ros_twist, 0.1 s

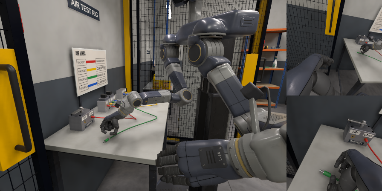R 478 35 27, 21 31 -93, 82 -58 -1, 11, tips 17 28 106, 18 66 108, 7 44 74, -10 40 66, -21 39 60. L 256 471 191, -9 -71 -70, -99 13 0, 96, tips 15 12 123, 21 -106 124, 4 -106 125, -13 -107 122, -28 -104 102. Base. Camera 403 766 430, -15 -96 -26, -99 15 0

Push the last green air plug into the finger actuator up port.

right_twist: {linear: {x: 0.020, y: 0.041, z: -0.079}, angular: {x: 0.00, y: 0.00, z: 0.00}}
right_gripper: {position: 0.011}
right_thumb: {thumb_x: 0.000, thumb_y: 0.000, thumb_z: 0.000}
right_index: {index_x: 0.000, index_y: 0.000, index_z: 0.000}
right_middle: {middle_x: 0.000, middle_y: 0.000, middle_z: 0.000}
right_ring: {ring_x: 0.000, ring_y: 0.000, ring_z: 0.000}
right_little: {little_x: 0.000, little_y: 0.000, little_z: 0.000}
left_twist: {linear: {x: 0.001, y: 0.003, z: -0.002}, angular: {x: 0.00, y: 0.00, z: 0.00}}
left_gripper: {position: 0.096}
left_thumb: {thumb_x: 0.000, thumb_y: 0.000, thumb_z: 0.000}
left_index: {index_x: 0.000, index_y: 0.000, index_z: 0.000}
left_middle: {middle_x: 0.000, middle_y: 0.000, middle_z: 0.000}
left_ring: {ring_x: 0.000, ring_y: 0.000, ring_z: 0.000}
left_little: {little_x: 0.000, little_y: 0.000, little_z: 0.000}
cmd_vel: {linear: {x: 0.000, y: 0.000}, angular: {z: 0.00}}
